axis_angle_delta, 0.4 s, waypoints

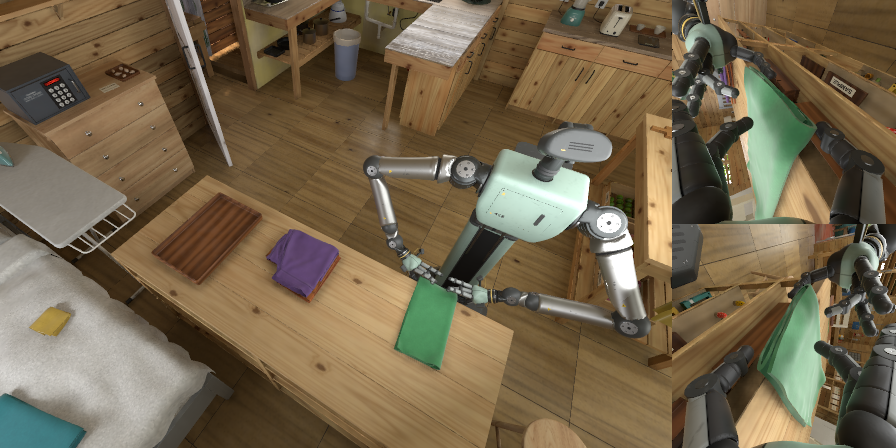R 301 -185 12, 24 85 -47, 13 45 88, 71, tips 0 -45 145, 23 103 129, 0 43 147, -23 102 129. L 298 -57 8, 22 -85 -47, -12 46 -88, 72, tips 0 46 145, 23 -102 129, 0 -44 146, -23 -101 130. Base. Camera 1085 -239 1312, -53 -29 -80, -50 87 2

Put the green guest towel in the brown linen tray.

right position: 0.0 0.0 0.0; gripper: 6.1; thumb: 0.0 0.5 0.0; index: 0.0 0.0 0.0; middle: 0.0 -0.5 0.0; ring: 0.0 0.0 0.0
left position: 0.0 0.0 0.0; gripper: 6.1; thumb: 0.0 -0.5 0.0; index: 0.0 0.0 0.0; middle: 0.0 0.5 0.0; ring: 0.0 -0.1 -0.1
base: 0.0 0.0 0.0
